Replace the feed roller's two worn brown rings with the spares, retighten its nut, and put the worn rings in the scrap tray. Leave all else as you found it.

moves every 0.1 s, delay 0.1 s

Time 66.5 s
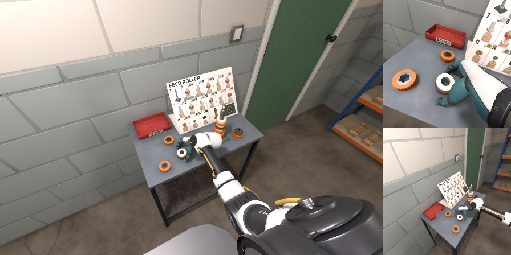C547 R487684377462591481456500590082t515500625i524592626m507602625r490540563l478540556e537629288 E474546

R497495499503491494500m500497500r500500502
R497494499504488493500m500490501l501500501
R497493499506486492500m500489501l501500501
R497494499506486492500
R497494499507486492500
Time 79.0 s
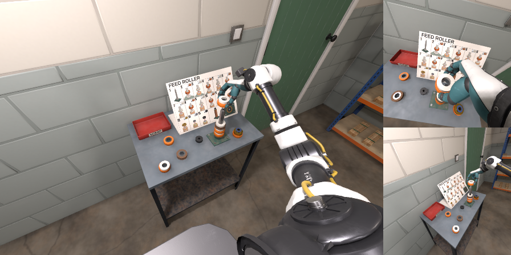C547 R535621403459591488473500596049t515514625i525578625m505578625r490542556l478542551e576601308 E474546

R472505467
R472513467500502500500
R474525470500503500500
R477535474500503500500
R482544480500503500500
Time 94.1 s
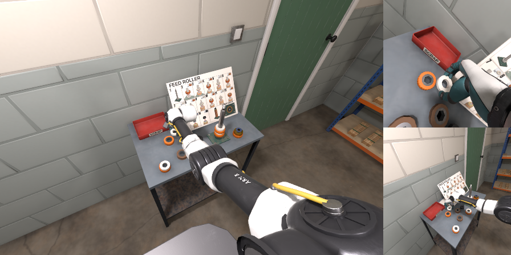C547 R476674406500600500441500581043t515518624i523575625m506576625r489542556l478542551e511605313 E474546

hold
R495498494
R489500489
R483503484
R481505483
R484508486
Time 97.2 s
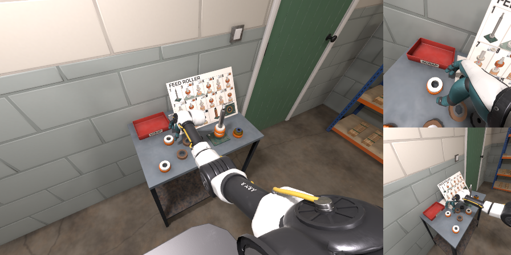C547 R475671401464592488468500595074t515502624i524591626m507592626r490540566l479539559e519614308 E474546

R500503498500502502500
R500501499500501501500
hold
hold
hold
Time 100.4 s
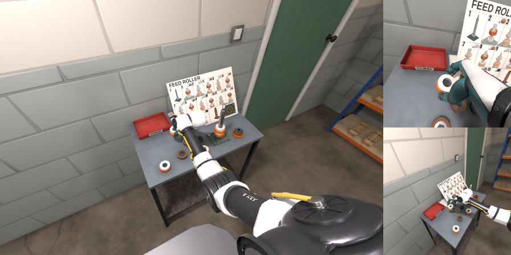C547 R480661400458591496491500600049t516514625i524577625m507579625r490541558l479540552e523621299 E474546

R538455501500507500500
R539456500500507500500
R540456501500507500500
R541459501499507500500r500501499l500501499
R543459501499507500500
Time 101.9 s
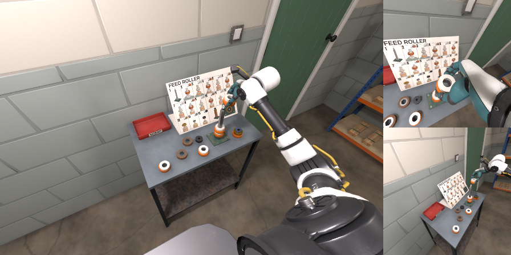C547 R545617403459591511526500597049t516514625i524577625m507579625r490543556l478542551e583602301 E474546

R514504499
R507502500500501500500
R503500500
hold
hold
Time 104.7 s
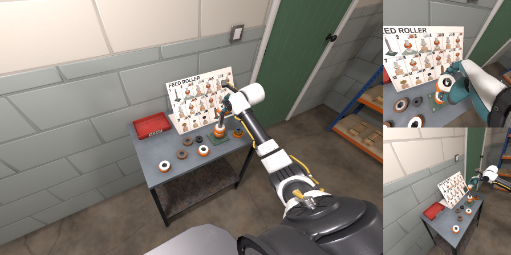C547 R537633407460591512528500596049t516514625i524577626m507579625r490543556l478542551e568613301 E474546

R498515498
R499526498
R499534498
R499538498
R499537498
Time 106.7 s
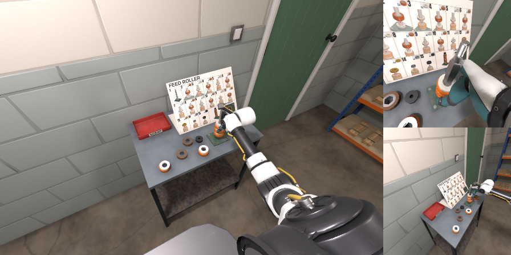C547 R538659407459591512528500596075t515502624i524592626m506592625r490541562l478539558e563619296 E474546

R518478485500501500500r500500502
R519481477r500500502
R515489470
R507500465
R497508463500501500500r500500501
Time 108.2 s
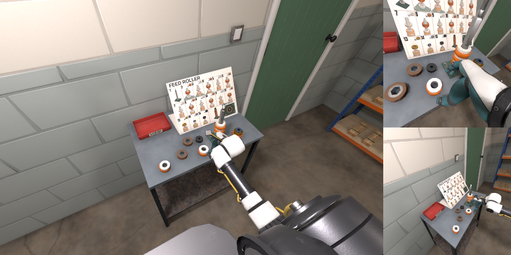C547 R523672379460590513532500595075t515502624i524592626m507592625r490541566l479539559e558632271 E474546

R499499500500501500500
R499499499
hold
hold
hold
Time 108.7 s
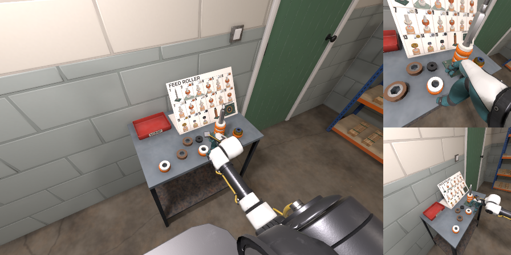C547 R523673379460590514532500595075t515502624i524592626m507592625r490541566l479539559e557632271 E474546

hold
hold
R500499500
R500499501
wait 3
R492500502
R486503504
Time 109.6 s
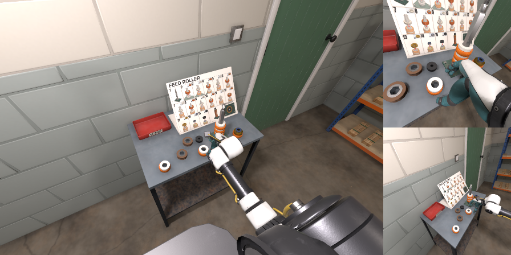C547 R523674379460590514532500595075t515502624i524592626m507592625r490541566l479539559e557632271 E474546

R482508505
R483513505
R488515504
R493517501
R498514500
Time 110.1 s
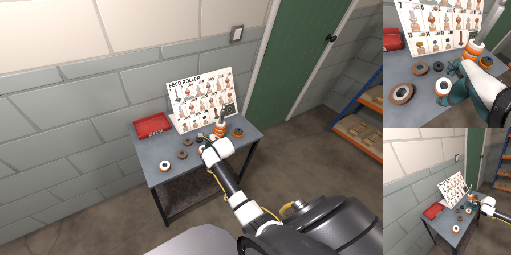C547 R516680382460591513532500595075t515502624i524592626m507592625r490541566l479539559e547633273 E474546

R499510499t500507500i500496500m500494500
R499504499t500513500i500490500m500488500
R499502499t500512500i500490500m500488500
Rt500511500i500490500m500488500
Rt500498500i500489500m500492500
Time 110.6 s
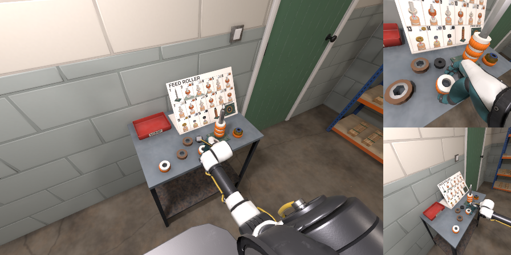C547 R515684382460590513532500595056t515511624i524583626m507582625r490541566l479539559e546633273 E474546

Rt500506500i499497500m500496499
Rt501525496i499491498m499489496r500500498l500501498
Rt503543488i498485496m499483494r500500497l500500497
R500494499t504547485i498481495m499480493
R500487499t504547484i498478495m500476493r500500497l501501498
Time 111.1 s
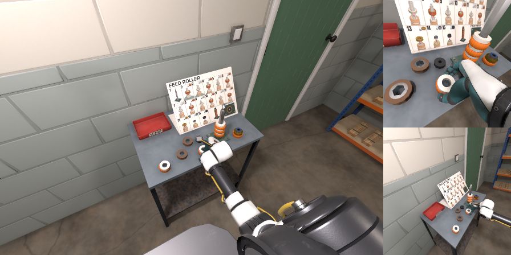C547 R515684382460590513532500595051t516513624i524578625m506579625r490541564l479539558e546633274 E474546

R503478499500499500500i498477495r500500497l501501498
R508471497500498500500l501501498
R516464495500497499500m499475492r499500497l500500498
R523458495500497500500
R527454497500496500500r500501497l500500498
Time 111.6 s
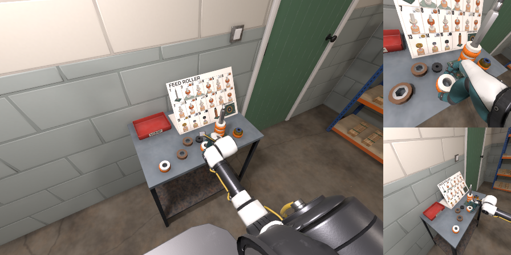C547 R520672380460591512530500595050t516514624i525578625m506580625r490540560l479540554e557631273 E474546

R528451501500496500500
R526451504500496500500
R525450508500496500500r499501498l500501499
R523450512500496500500
R522451517500496500500
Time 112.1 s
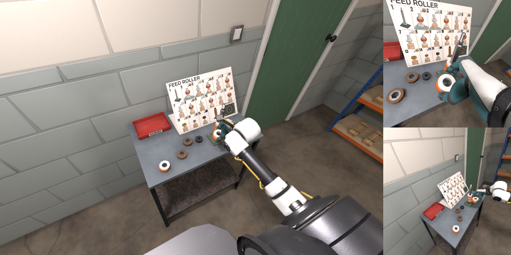C547 R534648382459591510523500597050t516515624i525578625m506580625r490542557l479541552e583616281 E474546

R521451522500496500500
R518453525500496500500
R516457527500497500500
R514463529500497500500
R511471528
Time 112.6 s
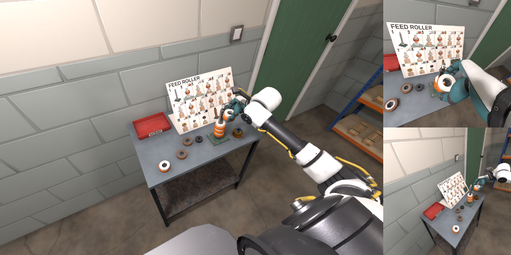C547 R543625394458591507517500599050t516515624i525578625m506580625r490542556l478541552e593598295 E474546

R509478525500498500500
R508487519
R508495513501499500500
R506499507
R503499503
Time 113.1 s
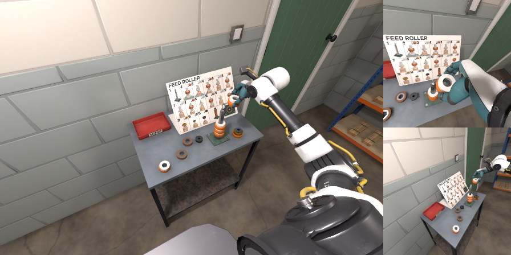C547 R549619404458590506514500599049t516515624i525578625m506580625r490542556l478541552e587598301 E474546

R500498500t503545485m500474492r500501499l500501499
R499498499500500499500
hold
R500498499
hold
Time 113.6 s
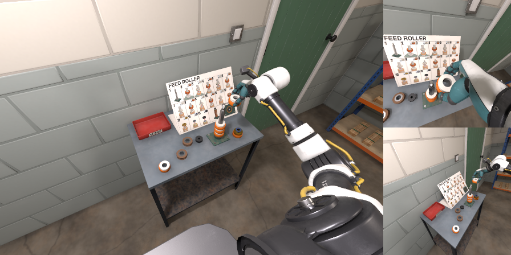C547 R549619405458591506514500599050t515514624i525578625m507580625r490543556l478542551e586598302 E474546

hold
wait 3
R499498498
R498497498
R499497498
hold
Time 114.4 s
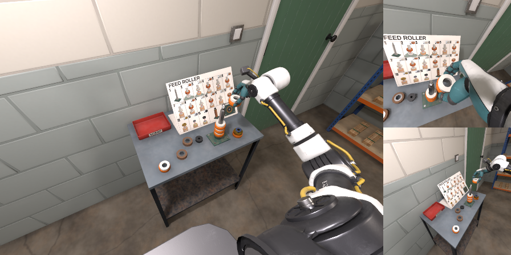C547 R549619405458591506514500599049t515514624i525578625m507580625r490543556l478542551e586598302 E474546

hold
R491498500t505545484i496477495
R482498501
R475498502
R473498502
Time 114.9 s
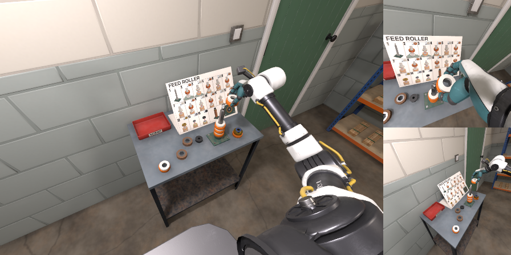C547 R543619406458591506514500599050t515514624i524578625m506580625r490543556l478542551e580602304 E474546

R478501502
R485506501
R493513499
R497517498
R500521498
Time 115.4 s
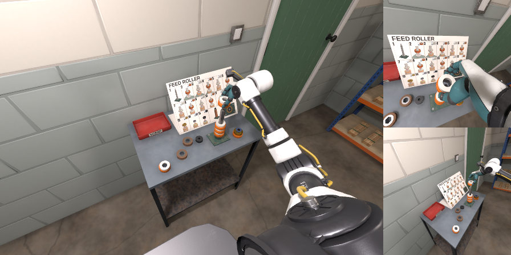C547 R537624407458591506514500599050t515514624i524578625m506580625r490543556l478542551e572608305 E474546

R500521499
R499517499
R499511499
R500506498
R500504498
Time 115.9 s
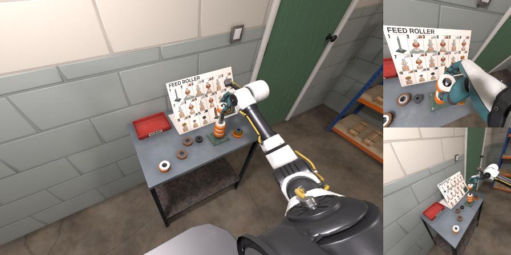C547 R537632407459591506514500599050t515514624i524578625m506580625r490543556l478542551e571611303 E474546

hold
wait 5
R498496498
hold
hold
R499505498
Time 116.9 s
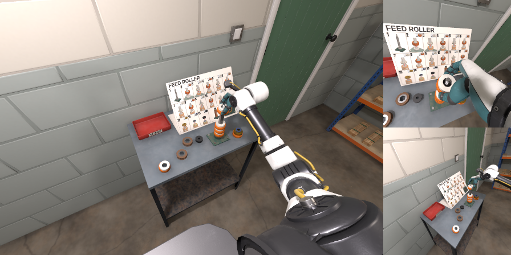C547 R537633406458591506514500599050t515514624i524578625m506580625r490543556l478542551e570611302 E474546

R499515498
R499526498
R499532498
R499532498
R499528498
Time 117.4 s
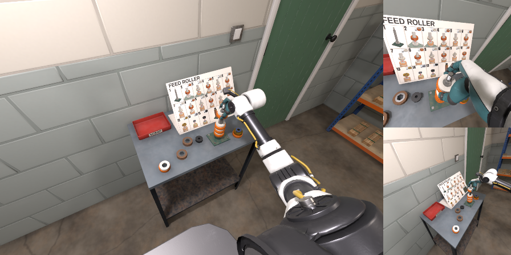C547 R537644407458591506514500599049t515515624i524578626m506580625r490543556l478542551e567615300 E474546

R499520498
R499514498t503535491i498483497m500480495
R499507498t501512499i499494500m500493499
R499503498t500499500i500501500m500501500
Rt500497500i500503500m500503500
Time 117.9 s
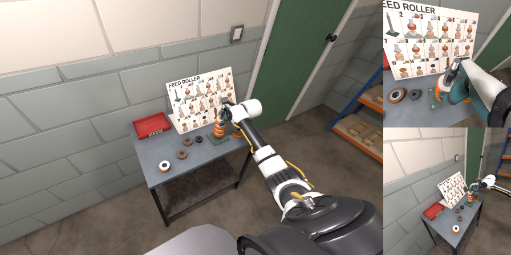C547 R537652407458591506514500599050t515514624i524578626m506580626r490543556l478542551e565616299 E474546

Rt500496500i500505500m500505500
Rt501484499i500515499m500515499r500499504l500498503
Rt500488499i500513499l501497505
Rt500493500i500506500m500506500r500498507l501498506
Rt500501500m500497500r500499504
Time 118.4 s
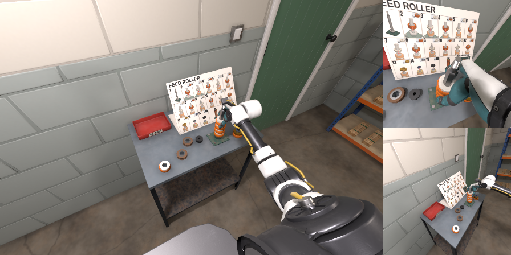C547 R537653407458591506514500599080t515500624i524593625m506596625r490542559l478540554e566616299 E474546

Ri500498500l500500504
R500499500r500500502l500500502
Rr500500502l500500502
Rr500500502
Rr500500502
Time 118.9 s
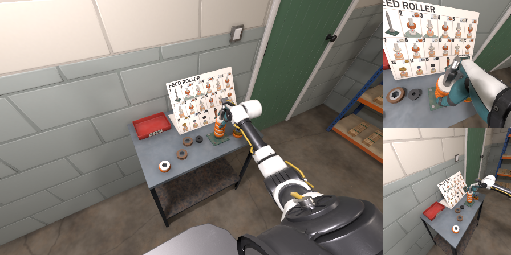C547 R537653407458591506514500599075t515502624i524591625m506592625r490541564l478539559e565616299 E474546

hold
hold
R499488498
R499476498
R498461498
R495452496
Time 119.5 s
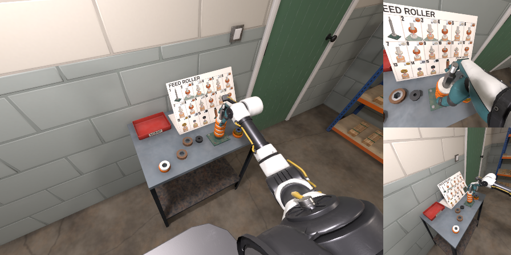C547 R537648407458591506514500599075t515502624i524591625m506592625r490541566l478539559e567615299 E474546

R488446491
R481449486
R472458481
R465472477
R458489473
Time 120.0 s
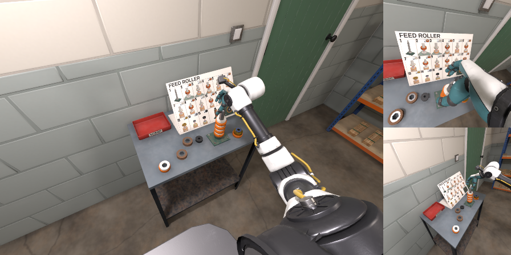C547 R526624399458591506514500599075t515502624i524591625m506592625r490541566l478539559e567614302 E474546

R455503470500498500500
R454516470500492500500
R456525471500486500500
R459531473499482500500
R461535474499481500500
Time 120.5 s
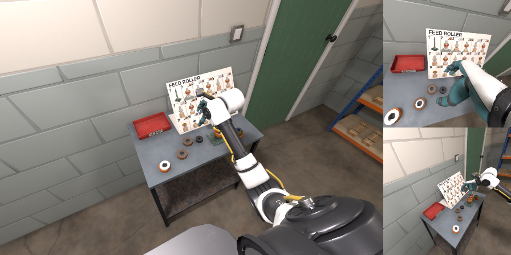C547 R507631387458591501502500600075t515502624i524591625m506592625r490541566l478539559e553623295 E474546

R463537476500481501500
R464540476500481501500
R465540477500481500500
R466541477500482500500
R467542478500482500500
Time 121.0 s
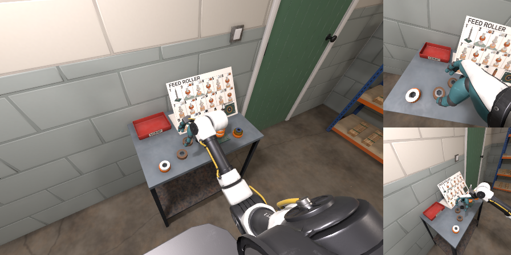C547 R487653373461591485465500594075t515502624i524591625m506592625r490541566l478539559e538631284 E474546

R469542478500482500500
R474535482500485500500
R478529484500488500500
R483522488501491501500
R488515491501494500500
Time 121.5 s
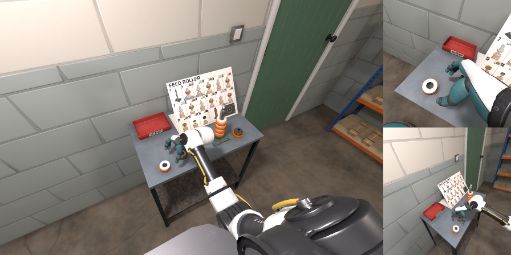C547 R474671364465591476443500582075t515502624i524591625m506592625r490541566l478539559e530631281 E474546

R494507495500497500500
R497502497
hold
hold
hold
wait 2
